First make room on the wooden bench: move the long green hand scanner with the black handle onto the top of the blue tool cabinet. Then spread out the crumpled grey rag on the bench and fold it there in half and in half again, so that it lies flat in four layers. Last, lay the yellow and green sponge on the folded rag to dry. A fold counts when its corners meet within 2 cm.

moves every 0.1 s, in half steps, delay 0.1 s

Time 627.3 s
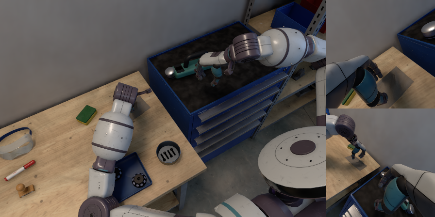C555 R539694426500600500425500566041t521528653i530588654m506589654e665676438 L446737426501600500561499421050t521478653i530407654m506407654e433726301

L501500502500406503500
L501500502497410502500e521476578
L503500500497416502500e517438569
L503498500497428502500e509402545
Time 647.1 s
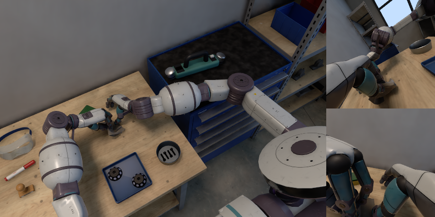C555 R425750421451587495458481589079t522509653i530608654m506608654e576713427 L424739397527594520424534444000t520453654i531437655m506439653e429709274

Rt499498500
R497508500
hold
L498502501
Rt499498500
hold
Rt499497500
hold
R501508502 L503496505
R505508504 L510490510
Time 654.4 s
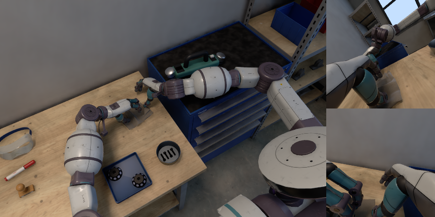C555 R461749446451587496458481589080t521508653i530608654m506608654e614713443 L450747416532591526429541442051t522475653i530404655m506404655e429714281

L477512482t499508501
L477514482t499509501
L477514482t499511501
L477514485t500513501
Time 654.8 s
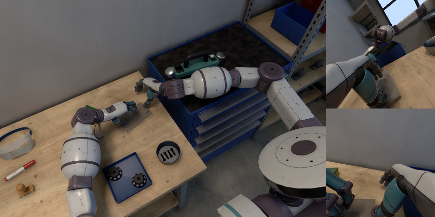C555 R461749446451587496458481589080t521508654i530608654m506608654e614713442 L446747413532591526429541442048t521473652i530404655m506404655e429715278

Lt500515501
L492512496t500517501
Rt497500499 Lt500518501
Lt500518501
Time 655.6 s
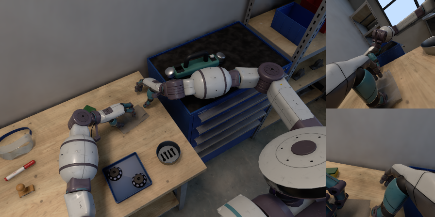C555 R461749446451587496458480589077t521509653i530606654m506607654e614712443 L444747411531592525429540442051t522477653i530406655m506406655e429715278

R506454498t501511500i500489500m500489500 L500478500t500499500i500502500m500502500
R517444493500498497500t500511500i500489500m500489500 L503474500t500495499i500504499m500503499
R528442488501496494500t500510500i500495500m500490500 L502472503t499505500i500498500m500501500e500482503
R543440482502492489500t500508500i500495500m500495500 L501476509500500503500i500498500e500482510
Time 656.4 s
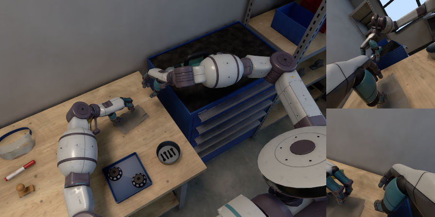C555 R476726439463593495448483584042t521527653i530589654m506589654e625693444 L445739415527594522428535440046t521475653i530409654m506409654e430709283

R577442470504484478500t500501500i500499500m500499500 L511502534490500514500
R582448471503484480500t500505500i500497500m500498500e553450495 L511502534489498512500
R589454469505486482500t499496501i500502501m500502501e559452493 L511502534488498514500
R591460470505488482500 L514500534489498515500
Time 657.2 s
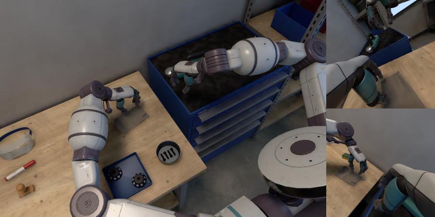C555 R515706427488599498429493570040t521528653i530588655m506588655e652677441 L449740428508600505424509435046t521476653i530409654m506409654e433702303

R588468472506488484500 L508500519494498509500e508476526
R573472475502490486500 L506500515496500508500e507486524
R553480485500492490500 L504500512496500505500e506492515
R531490493500496493500 L502504510498500504500
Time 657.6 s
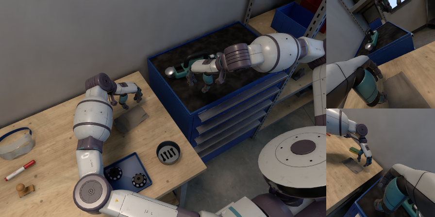C555 R533699421497600501423497564040t521528654i530588655m506588655e663674438 L450740432501600500425501434046t521476653i530409654m506409654e435698308

hold
R502500499
hold
hold
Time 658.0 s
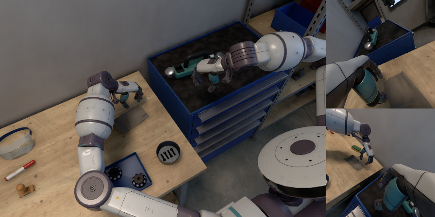C555 R535698421500600501422499563040t521528654i530588655m506588655e664673438 L450741433500600500425500434046t521476653i530409654m506409654e435698309

hold
R500500500
L499500498
L500500497
hold
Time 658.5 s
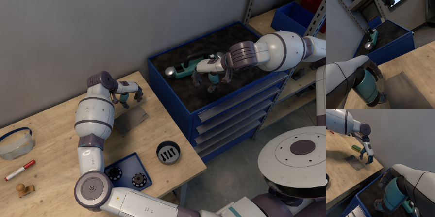C555 R535698421500600501422499563040t521528654i530588655m506588655e663673438 L450740433500600500425500434046t521476653i530409654m506409654e435698308

hold
hold
L496518498500502500500
L492534496500504500500
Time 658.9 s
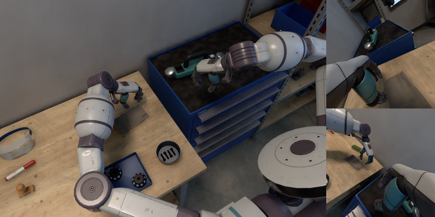C555 R535698421500600501422499563040t521528654i530588655m506588655e663673438 L450742432500600500424500435046t521476653i530409654m506409654e435699308

L492536496
L496530498
L500526497
L502524499
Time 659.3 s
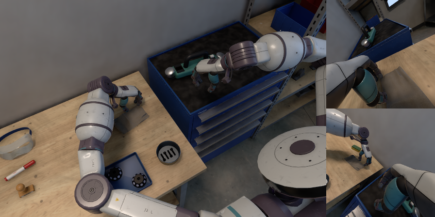C555 R535698421500600501422499563040t521528654i530588655m506588655e663673438 L449749432500600500423500436046t521476653i530409654m506409654e434702307

L500514500
hold
L500504500
hold
Lt500499500i500501500m500501500
Lt500496500i500504500m500505500
L498506501
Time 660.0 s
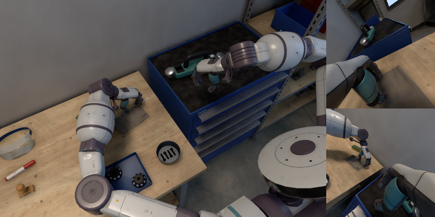C555 R535698421500600501422499563040t521528654i530588655m506588655e663673438 L449750432500600500423500436045t521475653i530409654m506410654e434703307

L498508501t500496500i500504500m500505500
Lt500496500i500504500m500505500
Li500504500m500505500
Lt500497500i500504500m500505500
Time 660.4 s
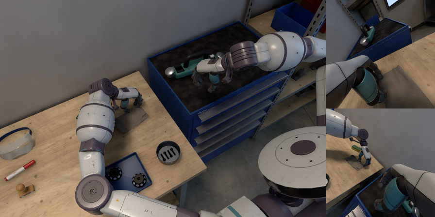C555 R535698420500600501422499563040t521528654i530588655m506588655e663673438 L449750432500600500423500436036t521471653i530413654m506416654e434703307

L500508500t500496500i500504500m500505500
Li500504500m500505500
Lt500496500i500504500m500505500
Lt501496500i500504500m500505500
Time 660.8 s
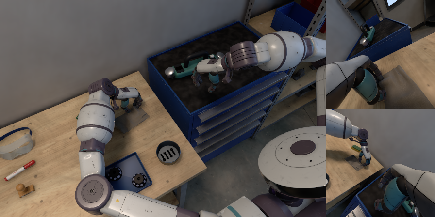C555 R535698421500600501422499563040t521528654i530588655m506588655e663673438 L449750432500600500423500436028t521469653i530418654m506423654e434703307

Lt501496500i500504500m500505500
Lt500496500i500504500m500505500
Lt500495500i500504500m500505500
Lt500495500i500504500m500505500
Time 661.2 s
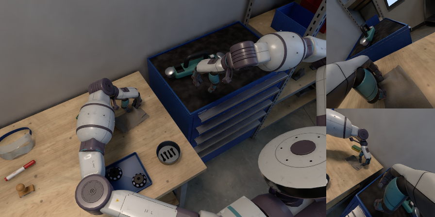C555 R535698421500600501422499563040t521528654i530588655m506588655e663673438 L449750432500600500423500436019t521465653i530422654m506429654e434703307

Lt500495500i500504500m500505500
Lt500495500i500504500m500505500
Lt500495500i500504500m500505500
Lt500495500i500504500m500505500
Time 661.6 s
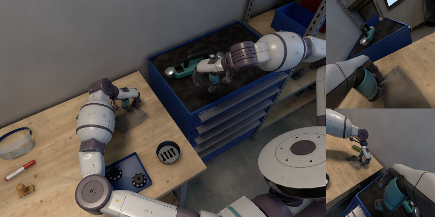C555 R535698420500600501422499563040t521528654i530588655m506588655e663673438 L449750432500600500423500436009t521460653i530427654m506435655e434703307

Lt500494500i500505500m500504500
Lt500494500i500505500
Lt500493500i500505500
Lt501493500i500505500
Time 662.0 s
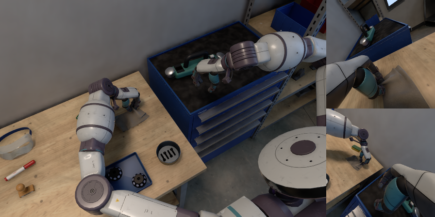C555 R535698420500600501422499563040t521528654i530588655m506588655e663673438 L449750432500600500424500436000t521456654i530432655m506439655e434703307

Lt501493499i500505500
Lt501492499i500506499
L498502501t501489497i500506498m500503499
L498504501t503476492i499514494m501507497
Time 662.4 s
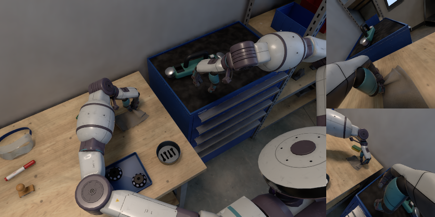C555 R535698420500600501422499563040t521528654i530588655m506588655e663673438 L449750432500600500423500436000t521453655i530435656m506439655e434703307

L501506502t504465485i499522490m501510495
Lt505462482i498525488m501509494
L500498500t505463483
L498478497
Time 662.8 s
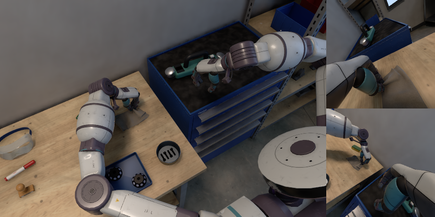C555 R535698420500600501422499563040t521528654i530588655m506588655e663673438 L449750432500600500423500436000t520451654i529434655m507444653e434703307

L500456493
L501440487i497523489
L501436484e500470493
L495432479500496497500e498468480
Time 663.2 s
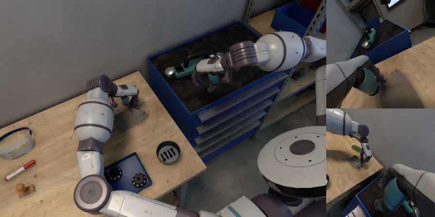C555 R535698421500600501422499563040t521528654i530588655m506588655e663673438 L449740430500600500423500436000t520450653i530435655m507443652e434699306

L489430471502490496500i499524489e494472470
L485430462502488496500e492478454
L483426458503486498500e493480451
L483426455505484497500e493480451
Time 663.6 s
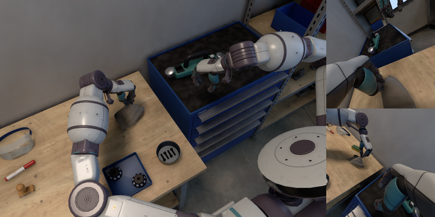C555 R535698421500600501422499563040t521528654i530588655m506588655e663673438 L447725423502600502428503430000t519450653i529435655m507443653e432694297

L482428454504484495500e495478447
L481430452502484496500
L478432452502484496500
L479434449502486496500
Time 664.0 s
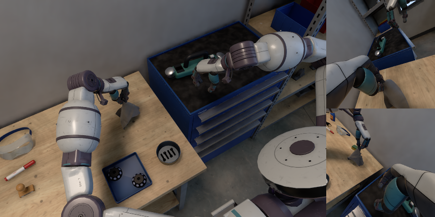C555 R535698421500600501422499563040t521528654i530588655m506588655e663674438 L443709413504600505437506422000t519450653i529435655m507443652e431690285

R500500500 L479436446503486498500
L478436445503484498500e501484446
L477440443503484498500
L477438443503484498500
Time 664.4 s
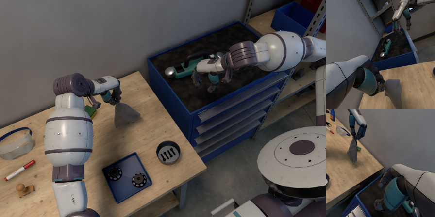C555 R535698421500600501422499563040t521528654i530588655m506588655e663673438 L438696401505600508447510416000t519450653i529434655m507443652e431687273

L477440443503486498500
L475442444503486498500
L478444447502486499500
L483454455500488497500
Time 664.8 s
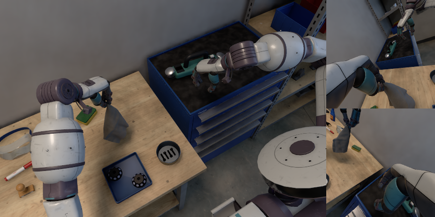C555 R535698421500600501422499563040t521528654i530588655m506588655e663674438 L433683388505599512457513411000t519450653i529434655m507443652e432687264

L488466469500492497500e501502484
L492484486500496500500e500506493
hold
hold
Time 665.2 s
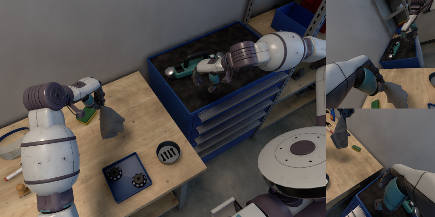C555 R535698421500600501422499563040t521528654i530588655m506588655e663673438 L431677383505599513462514409000t519450653i529434655m507443652e432687262

hold
hold
hold
hold
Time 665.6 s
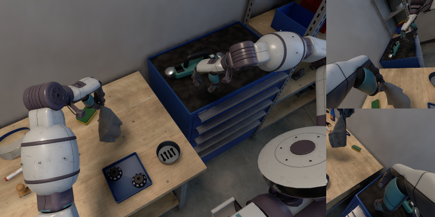C555 R535698421500600501422499563040t521528654i530588655m506588655e663673438 L431677383505599513462514409000t520450653i529434655m507443652e432687262

L501500502
hold
hold
hold
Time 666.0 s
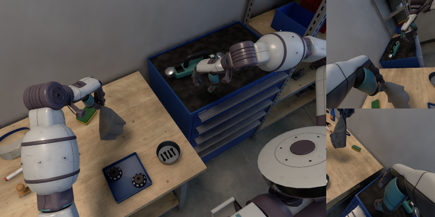C555 R535698421500600501422499563040t521528654i530588655m506588655e663673438 L431677383505599512462513409000t520450653i529434655m507443652e432687262

hold
hold
hold
hold
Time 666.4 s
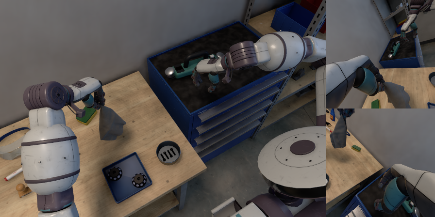C555 R535698421500600501422499563040t521528654i530588655m506588655e663673438 L431677383505599512462513409000t520450653i529434655m507443652e432687262

hold
hold
hold
hold
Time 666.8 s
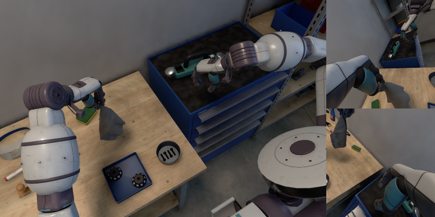C555 R535698421500600501422499563040t521528654i530588655m506588655e663673438 L431677383505599512462513409000t519450654i529434655m507443652e432687262

hold
hold
hold
hold
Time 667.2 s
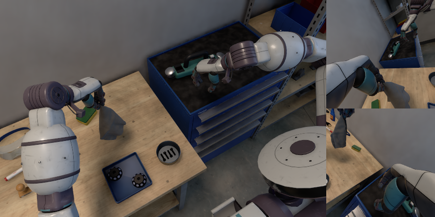C555 R535698421500600501422499563040t521528654i530588655m506588655e663673438 L431677383505599512462513409000t519450654i529434655m507443652e432687262

hold
hold
hold
hold
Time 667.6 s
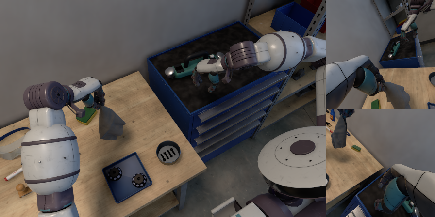C555 R535698421500600501422499563040t521528654i530588655m506588655e663673438 L431677383505599512462513409000t519450654i529434655m507443652e432687262

hold
hold
hold
hold
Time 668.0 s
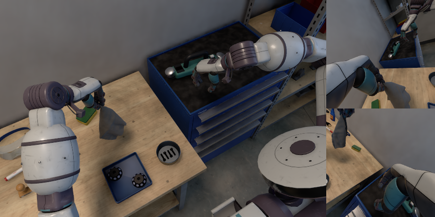C555 R535698421500600501422499563040t521528654i530588655m506588655e663673438 L431677383505599512462513409000t519450653i529434655m507443652e432687262

hold
hold
hold
hold
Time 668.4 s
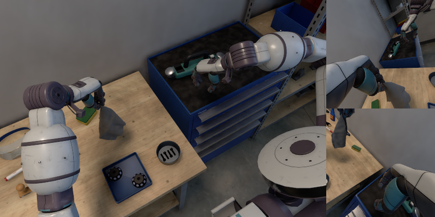C555 R535698421500600501422499563040t521528654i530588655m506588655e663673438 L431677383505599512462513409000t519450653i529434655m507443652e432687262

hold
hold
hold
hold
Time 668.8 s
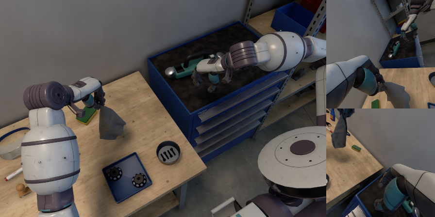C555 R535698421500600501422499563040t521528654i530588655m506588655e663673438 L431677383505599512462513409000t519450654i529435655m507443652e432687262

hold
hold
hold
hold
hold
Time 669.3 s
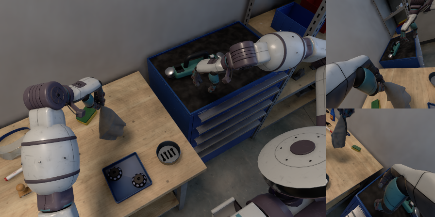C555 R535698421500600501422499563040t521528654i530588655m506588655e663673438 L431677383505599512462513409000t519450654i529435655m507443652e432687262

hold
hold
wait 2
L515514504498508501500
L533532509497518502500
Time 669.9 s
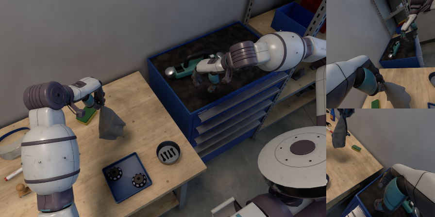C555 R535698421500600501422499563040t521528654i530588655m506588655e663673438 L431677383505599512461513409000t519450654i529435655m507443652e432687262

L548548513495526503500
L559558515495532503500
L563562517494536502500
L563564517492536503500e496510530
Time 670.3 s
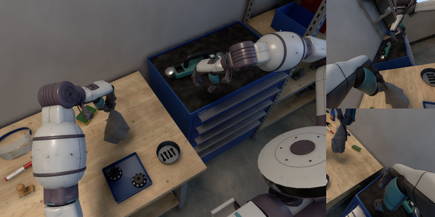C555 R535698421500600501422499563040t521528654i530588655m506588655e663673438 L442688386504600508442509419000t519450654i529435655m507443652e431691266

L552564522493536505500e498502536
L544564528493534505500
L528564536493530505500
L516560543493526505500
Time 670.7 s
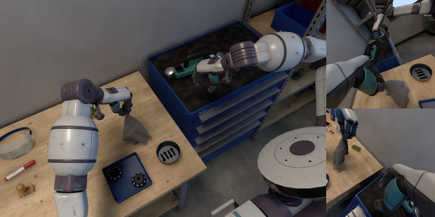C555 R535698421500600501422499563040t521528654i530588655m506588655e663674438 L453702391502600502423503436000t519450653i529435655m507443652e431692275

L501554550497514502500
L491550557498504501500
L487546561e503508549
L485542562e504506551
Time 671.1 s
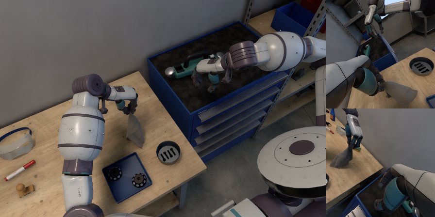C555 R535698421500600501422499563040t521528654i530588655m506588655e663673438 L453713402500600499417500444000t519450653i529435655m507443652e431694288

L483542563e506504550
L482544561
L482542561
L483542559
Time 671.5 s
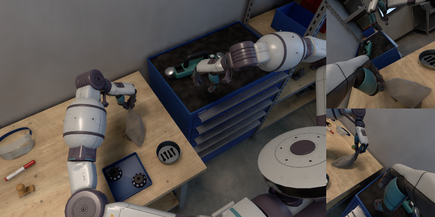C555 R535698421500600501422499563040t521528654i530588655m506588655e663673438 L449723416501600499418500443000t519450653i529435655m507443652e433696299

L484540553
L484540553e512506548
L485540552
L485540552
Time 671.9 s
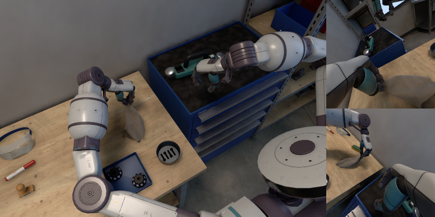C555 R535698421500600501422499563040t521528654i530588655m506588655e663673438 L446732428501600499418500443000t519450653i529435655m507443652e435699311

L482542551501500502500
L482540551
L485536548
L487528544e519504545
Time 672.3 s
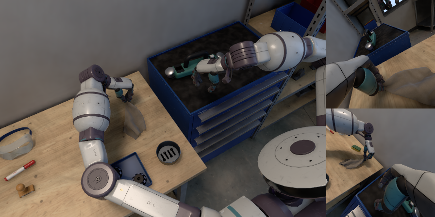C555 R535698421500600501422499563040t521528654i530588655m506588655e663673438 L442740439501600499417500444000t519450653i529435655m507443652e440703322

L488524538
L487520536
L487522536
L488522538
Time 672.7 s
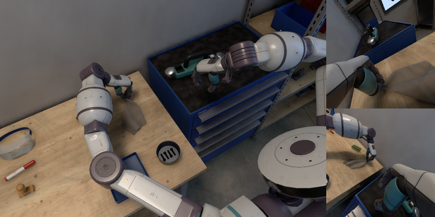C555 R535698421500600501422499563040t521528654i530588655m506588655e663673438 L439746448501600499417500444000t519450653i529435655m507443652e444704332

L487520536
L489516530
L493510517
hold
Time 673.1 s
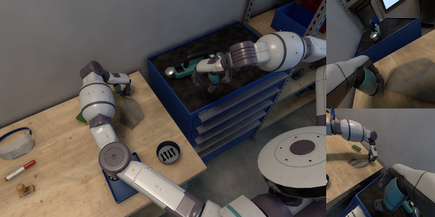C555 R535698421500600501422499563040t521528654i530588655m506588655e663673438 L437750455501600500418501443000t519450653i529435655m507443652e449706341

hold
hold
hold
L501500502
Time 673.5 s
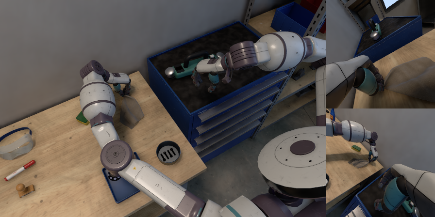C555 R535698421500600501422499563040t521528654i530588655m506588655e663673438 L437750455500600500418500443000t519450653i529435655m507443652e449706341

hold
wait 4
Lm500508496
Lt505477490i500514493m500499499
L500498500t502506499i501484501m499479503
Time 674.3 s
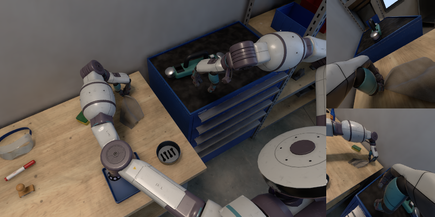C555 R535698421500600501422499563040t521528654i530588655m506588655e663673438 L437750455500600500418500443000t519450653i529435655m506443653e449706341

Lt502529501i500468500m499455505
Lt502539501i499467500m499457504
Lt500536500i499476499m500475499
Lt500517499i500487499m500491497
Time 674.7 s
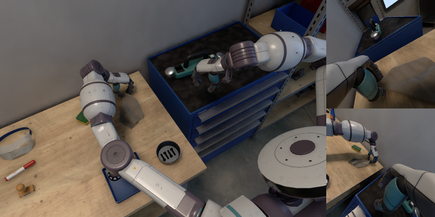C555 R535698421500600501422499563040t521528654i530588655m506588655e663673438 L437749455500600500418500443055t522478654i530404655m505400657e449706341

Li500494499
hold
hold
hold
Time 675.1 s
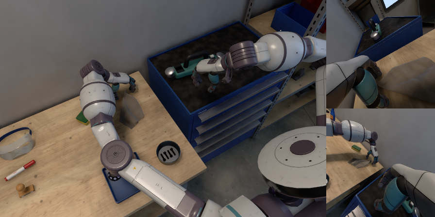C555 R535698421500600501422499563040t521528654i530588655m506588655e663673438 L437749455500600500418500443072t521488653i530395654m505396654e449706341

hold
L500498500
hold
L500496500
L498482501
L496462505e510474510
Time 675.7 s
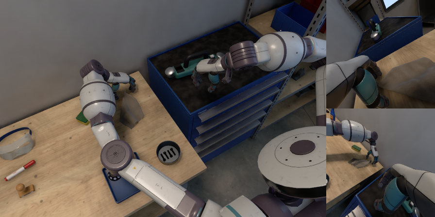C555 R535698421500600501422499563040t521528654i530588655m506588655e663673438 L436748455500600500418500443072t521488653i530395654m505396654e450705341

L498448504
L500444497
L500460490500490503500
L500476486501478504500
